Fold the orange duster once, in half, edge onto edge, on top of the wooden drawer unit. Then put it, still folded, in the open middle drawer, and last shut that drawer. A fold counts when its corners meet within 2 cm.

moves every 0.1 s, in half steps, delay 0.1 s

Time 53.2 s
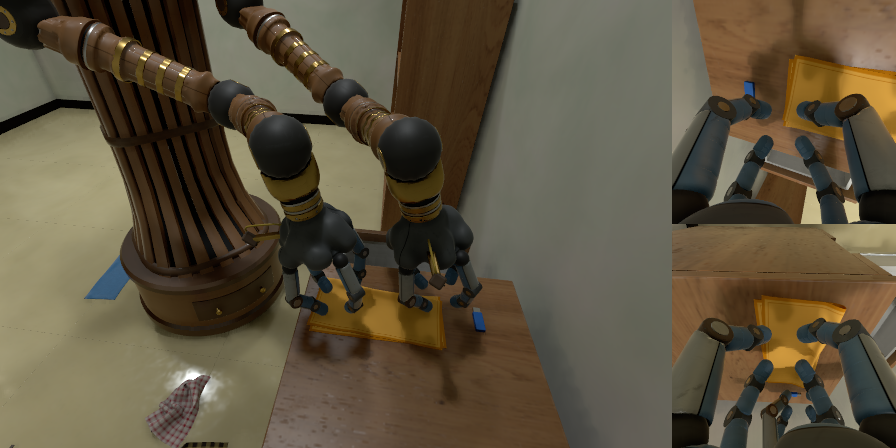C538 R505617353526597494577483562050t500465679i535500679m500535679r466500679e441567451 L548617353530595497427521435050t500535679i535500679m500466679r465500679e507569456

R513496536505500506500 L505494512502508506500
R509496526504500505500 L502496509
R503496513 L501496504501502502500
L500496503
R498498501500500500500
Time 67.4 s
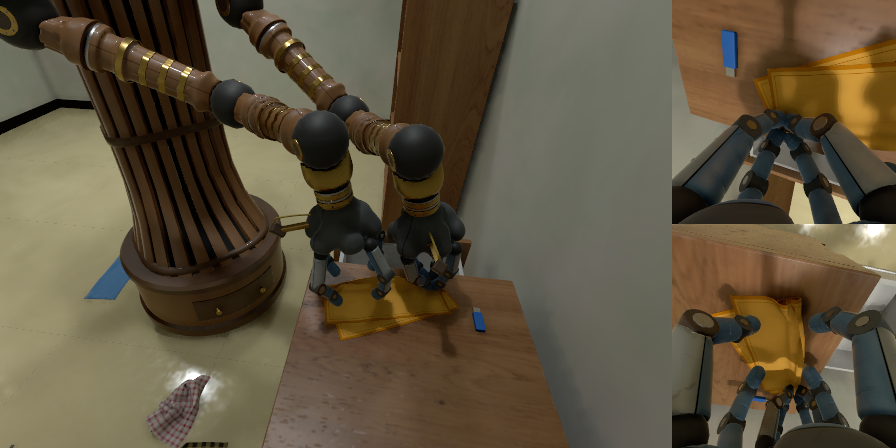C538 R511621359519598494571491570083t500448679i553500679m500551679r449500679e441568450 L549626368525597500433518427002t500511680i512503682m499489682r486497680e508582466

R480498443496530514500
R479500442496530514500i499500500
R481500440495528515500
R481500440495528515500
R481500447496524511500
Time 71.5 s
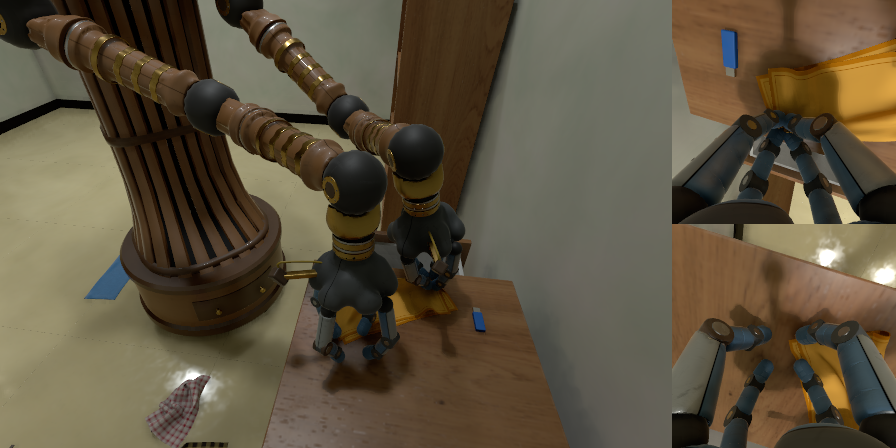C538 R509627333502599485561511578048t500466679i533500679m500533679r466500679e438561423 L549626368525597500433518427002t500511680i513503682m499489682r486497680e508582467

Rm500505502
R496498501
R496492501i505499502m500505502e503488495
R498482501
R500474503
R497474508i498500499m500498499
R500476516502500499500i497500498m500497498
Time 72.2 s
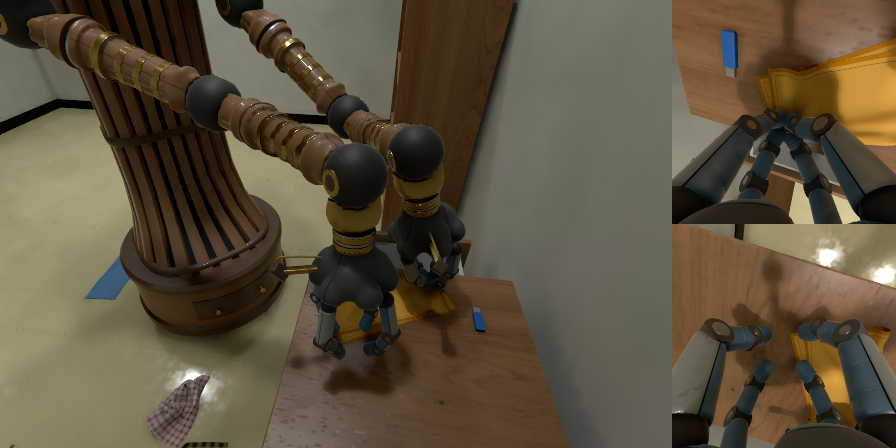C538 R509623334502599484561511578053t500466679i538500681m500538681r466500679e440559425 L549626368525597500433518427002t500511680i513503682m499489682r486497680e508582467

R505480533509496492500
R508484546515490487500m500498499
R509488553518490484500
R509490553517490486500
R506492547514492488500
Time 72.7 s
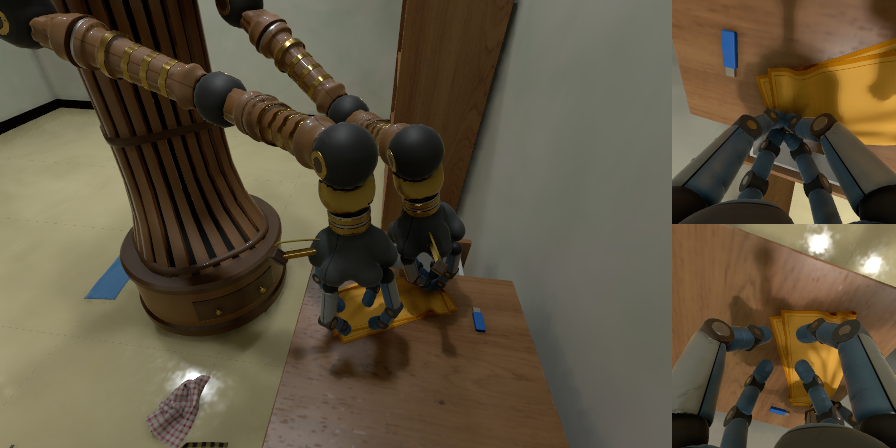C538 R511619343511599494558499582049t500466679i535500679m500535679r466500679e441560431 L549626368525597500433518427002t500511680i513503682m499489682r486497680e508582467

R505494540512492490500
R505494530509494492500
R503496519506496495500
R501496510e503490497
R498498504502500499500
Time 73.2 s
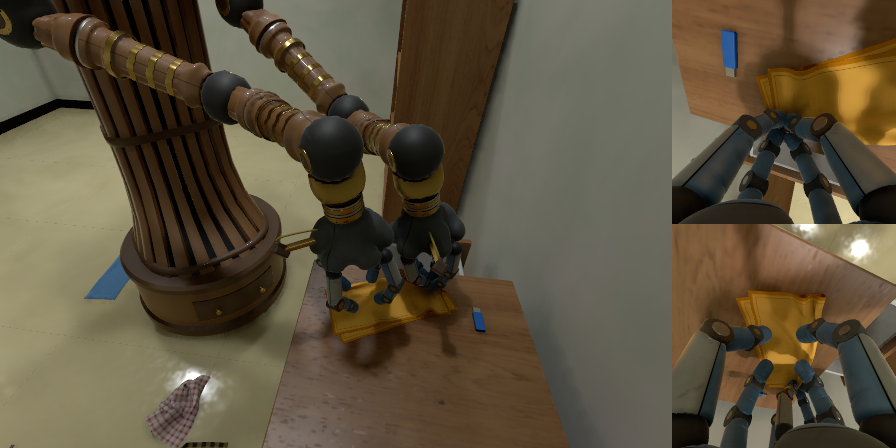C538 R514618353520598504552487585049t500466679i535500679m500534679r466500679e442561437 L549626368525597500433518427002t500511680i513503682m499489682r486497680e508582467

hold
hold
R495504510500496497500
R494510521498494494500
R495518528495492491500
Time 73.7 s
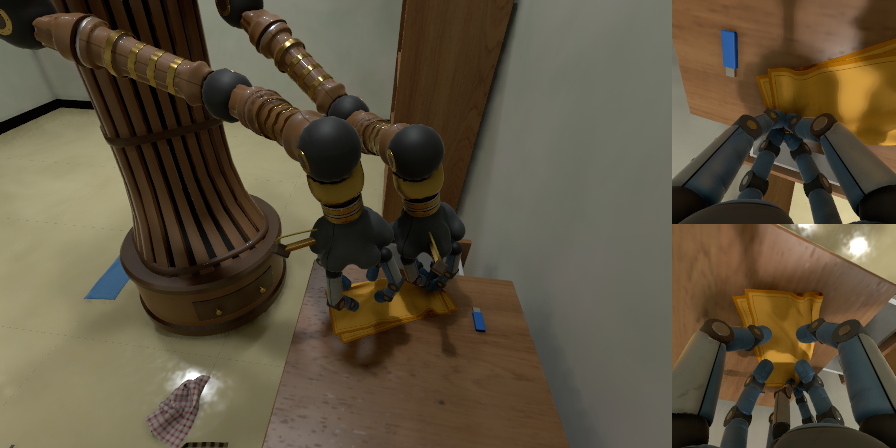C538 R514619355521598505550485585049t500466679i535500679m500534679r466500679e442562441 L549626368525597500433518427002t500511680i513503682m499489682r486497680e508582467

R492522528492490491500
R494524518
R497520508500498497500
R498516501
R498514501500500500500
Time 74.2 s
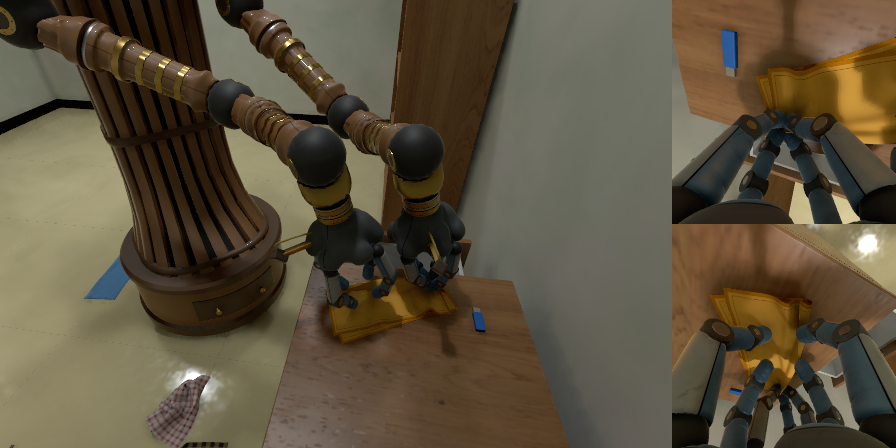C538 R513625359527596503544485588049t500466679i535500679m500534679r466500679e441568447 L549626368525597500433518427002t500511680i513503682m499489682r486497680e508582467

R498508501
R498504501i500501501
hold
R497502500
Ri503500501
Ri504500502
R500502500t500497500i507500502m500503500r497500500
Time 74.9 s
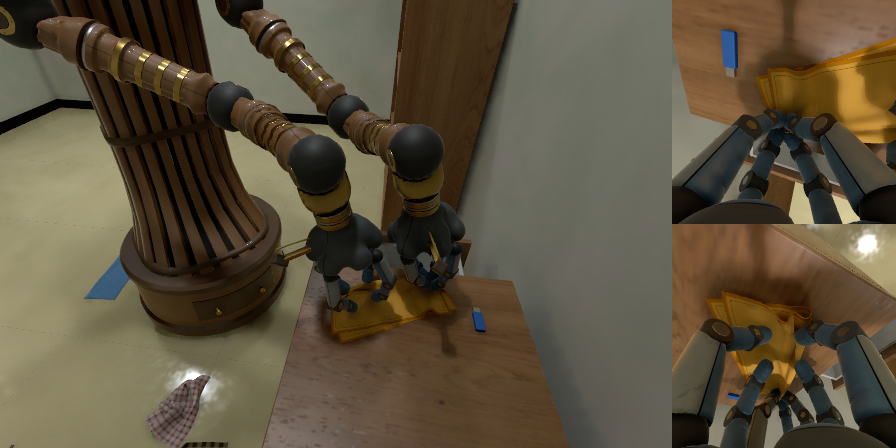C538 R513626359526597502544486588049t500466679i532500678m500534679r466500679e440569446 L549626368525597500433518427002t500511680i513503682m499489682r486497680e508582467

R502502499503498500500t500490500i514500502m500508500r491500500
R503502497503496500500t500485499i520500501m500511500r488500500
R503502497503498500500t500485499i521500501m500509500
R503502497t500488500i520500502
R503502497i517500503
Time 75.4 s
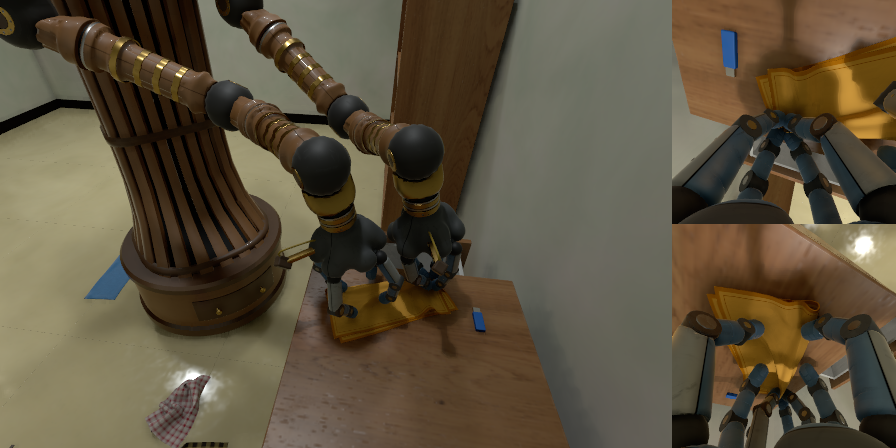C538 R515626359525597505543485589075t500451677i545500677m500545679r454500679e441567443 L549626368525597500433518427002t500511680i513503682m499489682r486497680e508582467

R503502497t500501500i500500501m500494498r506500498
R503504497t500509499i488500498m500486496r514500496
R503504497t500515497i480500495m500480493r520500493
Rr515500495
Rt500507499i490500498m500492498r508500498
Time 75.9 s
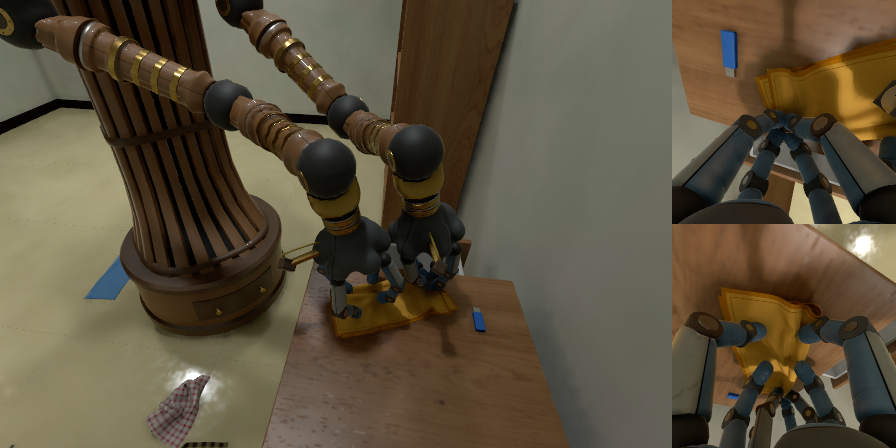C538 R516627358525597505543484589046t500462675i531500673m500528673r471500673e441567442 L549626368525597500433518428002t500511680i513503682m499489682r486497680e508582467

Rt500502501i499500502m500500502r500500502
Rt500490504i517500506m500520507r481500507
hold
Ri514500503
Rt500495502i509500502r494500501
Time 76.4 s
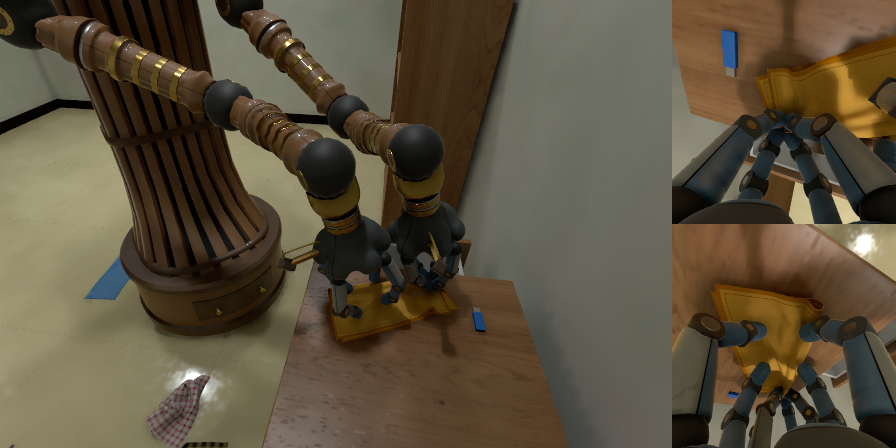C538 R516626358525597505543484589068t500456678i541500677m500544679r456500679e441567442 L549626368525597500433518427002t500511680i513503682m499489682r486497680e508582467

Rt500496501i508500502
R497502500503500500500i509500502
R497500497511500504500t500496501
R499498496521500506500i509500503
R500496497525500508500i506500502
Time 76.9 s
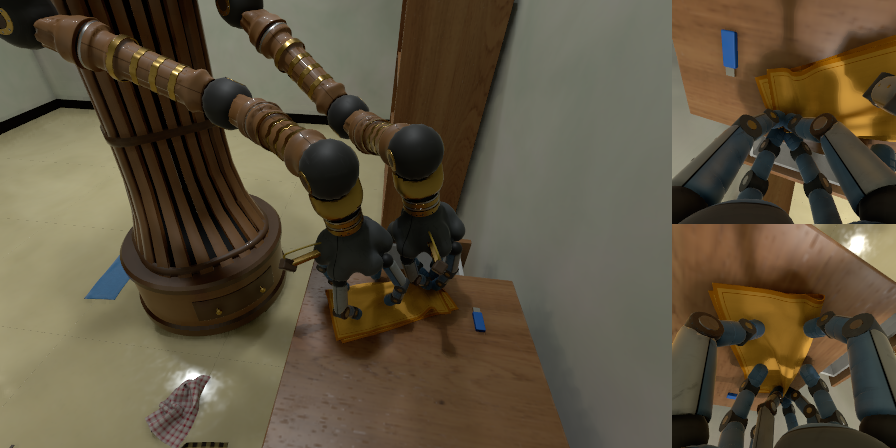C538 R516626358523597509543481588071t500455678i548500679m500546679r454500679e441565439 L549626368525597500433518427002t500511680i513503682m499489682r486497680e508582467

R500496500526500506500i500500501
R500496503520500504500i496500499
R498500504508500501500i495500499
R497504508493500495500t500496502e504508523
R495508510482500492500
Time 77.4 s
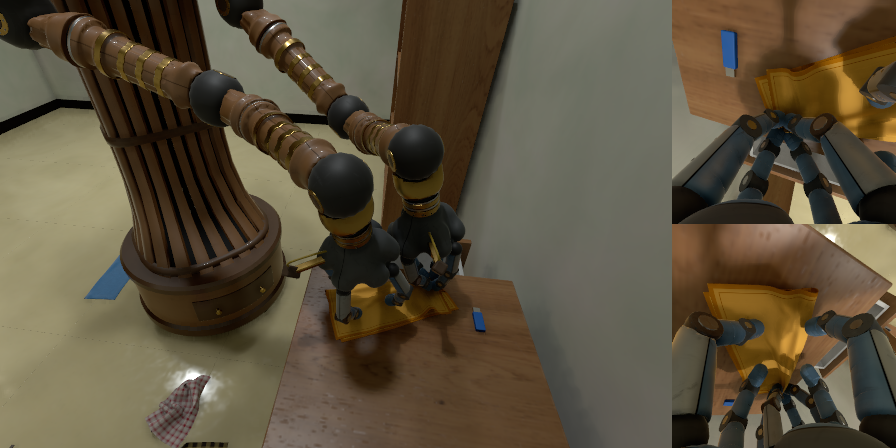C538 R517625358520596521544472585072t500454679i547500679m500546679r454500679e441558429 L549626368525597500434518427002t500511680i513503682m499489682r486497680e508582467

R496510511477500491500
R497512508478500493500
R498508504488500495500t500498501
R498506501
Rt500498500
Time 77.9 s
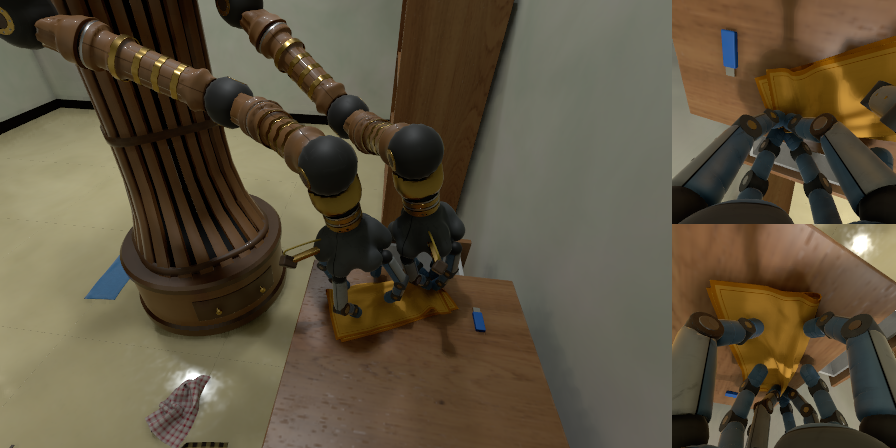C538 R516626359525597506543483589073t500453680i546500679m500546679r454500679e441565442 L549626368525597500433518427002t500511680i513503682m499489682r486497680e508582466

Rt500498500
Rt500502500i498499500m500497500r503500500
R496504501t500505500i496499500m500495500r506500500
Rt500505500m500494500
R495504504t500505500i496500501m500494500r506500500
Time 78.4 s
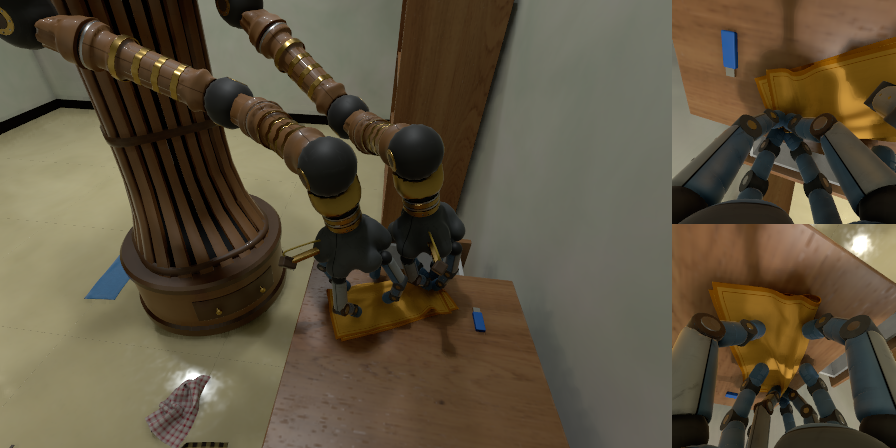C538 R516626359525597506543483589066t500457679i542500678m500543679r458500679e441566442 L549626368525597500433518428002t500511680i513503682m499489682r486497680e508582466

R493504504t500505500i496500501m500494500r506500500
R491504505i496500501m500494500r506500500
R491504505t500504500i496500500m500494499r506500499
R491506505t500504500i496500500m500494499r506500499
R491506505t500504501i496500501m500495500r506500500
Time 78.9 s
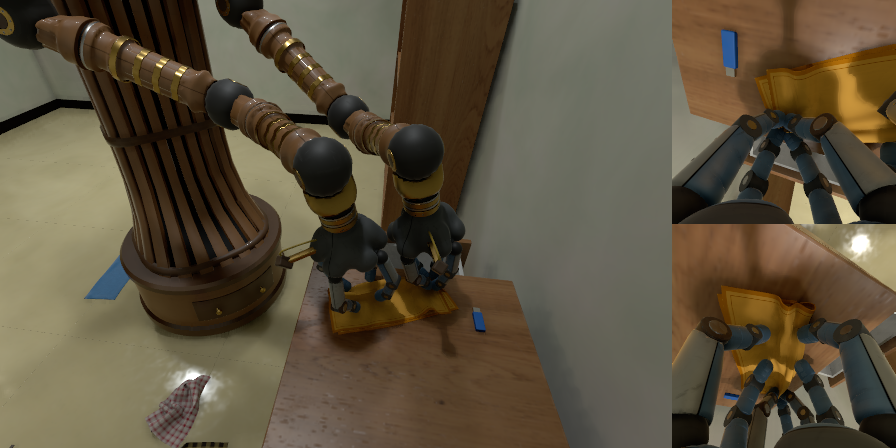C538 R515626360525597506543483589050t500464678i535500678m500534679r466500679e441567444 L549626368525597500433518427002t500511680i513503682m499489682r486497680e508582467

R492504506t500503501m500496500r505500500
R492504506t500503501i497499501m500496500r505500500
R491506505t500504500i496499500m500495500r505500500
R491506505t500504500i496500500m500495500r505500500
R491506505t500504501i496500501m500495500r505500500
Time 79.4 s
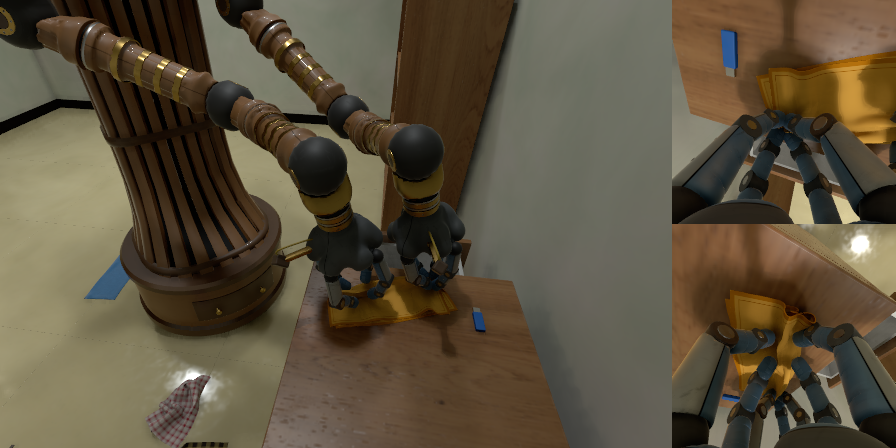C538 R513627361525597506543483589034t500473678i526500678m500526679r474500679e440568446 L549626368525597500433518427002t500511680i513503682m499489682r486497680e508582467

R491504505t500503501i497500501m500495500r506500500
R491504505t500503501i497500501m500495500r506500500
R491506505t500504501i496500501m500495500r506500500
R491506505t500503501i497500501m500495500r506500500
R491506505t500503501i497499501m500495500r506500500
